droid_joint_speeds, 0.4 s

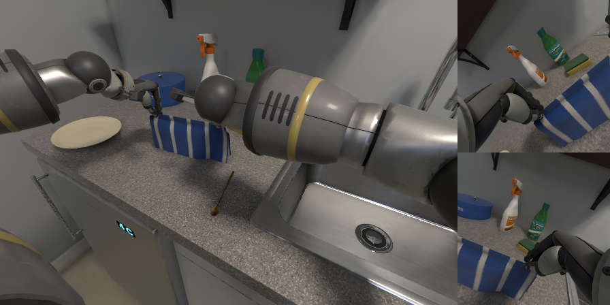R joints 115 -15 -92 71 -142 66 -79, 658 311 1032, 25 39 -89, 95 6 29, 0, tips 13 32 105, 21 42 105, 6 44 105, -8 35 48, -18 34 44. L joints -33 87 60 108 60 -47 36, 626 491 1033, 31 5 -95, -93 -17 -31, 0, tips 12 -30 106, 20 -39 105, 7 -40 106, -8 -36 47, -18 -35 43. Torso joints 178. Camera 256 45 1289, 70 42 -58, 52 -86 0

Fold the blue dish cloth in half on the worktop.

[-0.07, 0.08, -0.13, 0.62, -0.28, 0.40, 0.46, 0.99, 0.000, 0.000, 0.000, 0.000, 0.000, 0.000, 0.000, 0.000, 0.000, 0.000, 0.000, 0.000, 0.000, 0.000, 0.000, -0.17, -0.52, 0.14, 0.52, -0.30, -0.02, 0.06, 1.00, 0.000, 0.000, 0.000, 0.000, 0.000, 0.000, 0.000, 0.000, 0.000, 0.000, 0.000, 0.000, 0.000, 0.000, 0.000, 0.001]
